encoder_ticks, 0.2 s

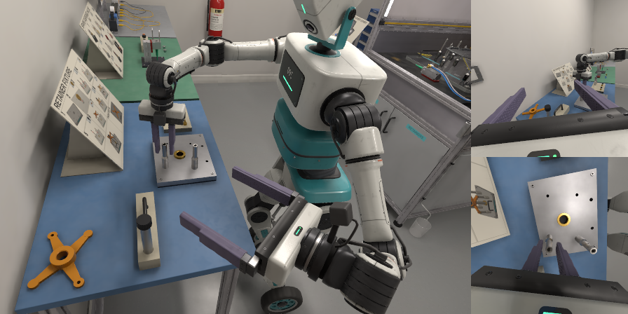R joints 85 3 -82 66 -98 94 161, 517 16 105, 0 0 -100, -99 16 0, 35. L joints -13 47 60 106 -57 81 -45, 396 435 344, 73 -68 -7, -68 -73 2, 128. Torso joints 365. Base. Camera 446 761 709, -17 -75 -64, -99 13 11
3010,2087,1113,2802,934,3123,3885,35,1905,2578,2736,3249,1395,2967,1536,128,365,0,0,2048

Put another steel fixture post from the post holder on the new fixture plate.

3030,2086,1120,2801,949,3140,3789,35,1905,2578,2736,3249,1395,2967,1536,128,365,0,0,2048
